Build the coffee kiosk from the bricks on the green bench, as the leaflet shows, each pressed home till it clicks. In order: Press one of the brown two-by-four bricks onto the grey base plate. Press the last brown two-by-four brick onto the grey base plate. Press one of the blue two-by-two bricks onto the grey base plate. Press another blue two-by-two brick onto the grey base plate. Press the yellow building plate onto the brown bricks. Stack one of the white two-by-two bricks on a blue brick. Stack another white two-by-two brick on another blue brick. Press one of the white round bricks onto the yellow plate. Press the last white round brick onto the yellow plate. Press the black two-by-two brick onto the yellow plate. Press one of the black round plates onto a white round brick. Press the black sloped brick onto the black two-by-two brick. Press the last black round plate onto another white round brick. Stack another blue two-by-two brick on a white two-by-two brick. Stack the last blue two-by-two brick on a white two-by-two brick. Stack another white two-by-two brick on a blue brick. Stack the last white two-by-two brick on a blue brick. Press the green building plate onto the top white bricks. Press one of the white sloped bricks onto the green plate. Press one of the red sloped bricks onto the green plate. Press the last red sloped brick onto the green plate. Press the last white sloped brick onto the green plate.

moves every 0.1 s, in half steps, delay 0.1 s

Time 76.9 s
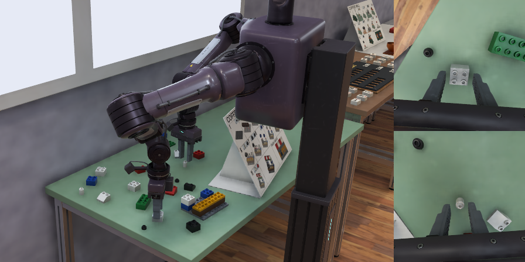C524 R496720692500600500424500565029e538605734 L476723602500600500506500600044e465615538

L502510499
hold
L503500501
L503500501500500500460
L502498499500500500460
L502498499500500500460
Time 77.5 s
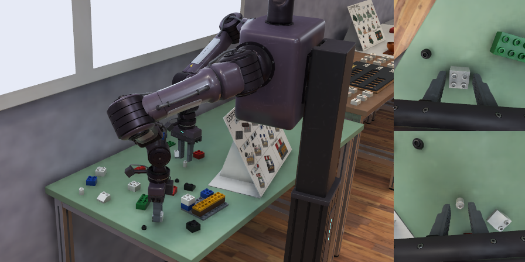C524 R496720692500600500424500565029e538605734 L477725602500600500506500600044e465617539

hold
L503498501500500500463
hold
L503496501
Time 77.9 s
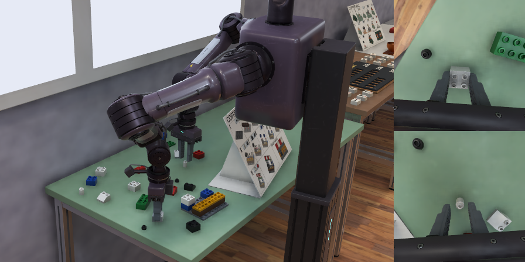C524 R496720692500600500424500565029e538605734 L477725602500600500506500600030e465616539

L507476506500504500500e492486506
L517452514500508500500
L533438529500514500500
L548436542500522500500
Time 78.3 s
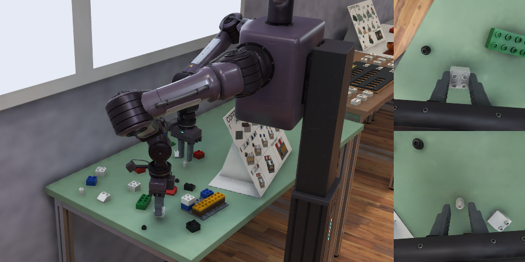C524 R496720692500600500424500565029e538605734 L478720603500600500509500600030e464614540

L560446554498528501500
L568462561498532501500
L572480566500534500500e472500607
L571498564500534500500e480498619
